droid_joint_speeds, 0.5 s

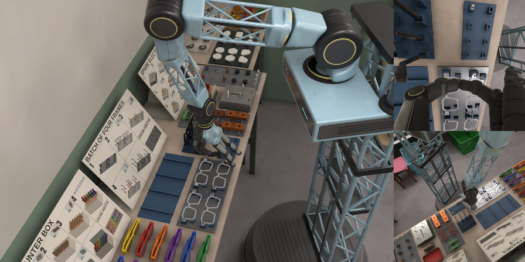R joints 7 73 -14 121 -61 -16 -110, 431 -151 61, -9 3 -99, -92 39 10, 0, tips 0 -11 158, 30 108 170, 0 8 160, -30 95 176. Torso joints 857. Camera 532 1026 1390, -3 -71 -71, -99 11 -7

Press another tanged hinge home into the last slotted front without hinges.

[-0.07, -0.06, 0.30, -0.13, -0.02, 0.31, 0.23, 1.00, 0.000, 0.000, 0.000, 0.000, 0.000, 0.000, 0.000, 0.000, 0.000, 0.000, 0.000, 0.000, 0.000]
